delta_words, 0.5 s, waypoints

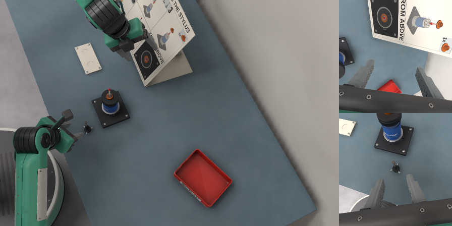R -171 1127 393, 36 82 44, 78 0 -63, 43. L 26 996 609, 50 86 0, 85 -49 17, 81. Camera 1232, 10 92 38, 99 -11 0

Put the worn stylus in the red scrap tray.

R right 26 down 52 away 33 L right 0
